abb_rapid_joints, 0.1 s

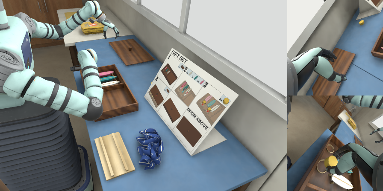R joints 58 22 -58 114 79 -86 30, 344 92 69, 0 -1 -100, 11 99 -1, 30, tips 13 16 104, 17 59 105, 4 58 106. L joints 34 57 4 104 95 -106 39, 526 371 182, -1 0 -100, -96 28 0, 56, tips 13 -5 105, 18 -74 105, 3 -74 105. Torso joints 226. Base. Camera 319 -869 677, 26 74 -62, 95 -32 2
T_ROB_R: MoveAbsJ [58.5,22.1,-58.3,113.5,79.2,-85.8,30.2], vmax, fine, tool0;
T_ROB_R: g_MoveTo 29.9;
T_ROB_R: Set_thumb [13.5,16.1,104.4];
T_ROB_R: Set_index [17.5,59.3,105.2];
T_ROB_R: Set_middle [3.6,57.8,105.6];
T_ROB_L: MoveAbsJ [33.8,57.1,3.9,104.1,94.7,-105.9,38.9], vmax, fine, tool0;
T_ROB_L: g_MoveTo 55.8;
T_ROB_L: Set_thumb [12.9,-5.3,104.6];
T_ROB_L: Set_index [17.9,-73.8,105.2];
T_ROB_L: Set_middle [3.3,-73.6,105.1];
Set_torso [226.0];
Set_base [0.0,0.0,0.0];

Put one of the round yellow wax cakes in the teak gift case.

T_ROB_R: MoveAbsJ [58.1,21.6,-58.5,113.2,78.4,-85.4,30.0], vmax, fine, tool0;
T_ROB_R: g_MoveTo 15.2;
T_ROB_R: Set_thumb [13.3,28.0,102.4];
T_ROB_R: Set_index [17.6,52.0,104.2];
T_ROB_R: Set_middle [4.0,53.4,104.2];
T_ROB_L: g_MoveTo 56.3;
T_ROB_L: Set_thumb [13.0,-5.5,104.3];
T_ROB_L: Set_index [17.9,-74.0,105.2];
T_ROB_L: Set_middle [3.3,-73.3,105.2];
Set_base [0.1,0.2,0.0];
